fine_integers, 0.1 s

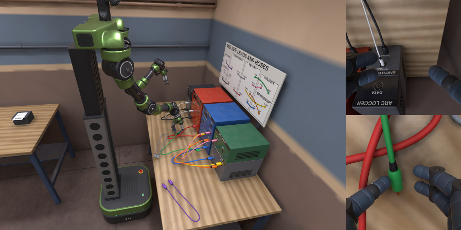R 498 69 31, -2 -3 -100, -77 64 0, 28, tips 0 -24 145, 12 21 147, -12 21 147. L 480 494 309, 34 -7 -94, 20 98 0, 60, tips 0 39 137, 12 -38 138, -12 -38 138. Base. Camera 145 -1143 1061, 20 80 -56, 98 -21 4
49772,6874,3066,13238,-28138,266,2818,0,-2439,14537,1151,2071,14686,-1151,2107,14674,48045,49415,30946,2878,27754,-494,6008,0,3910,13703,1152,-3806,13823,-1151,-3810,13836,0,0,0

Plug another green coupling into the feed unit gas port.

49908,6912,3142,13293,-28124,260,3002,0,-2568,14625,1152,2106,14619,-1151,2078,14653,48066,49411,30928,2880,27756,-485,5986,0,3845,13657,1151,-3748,13784,-1151,-3744,13796,6,21,3
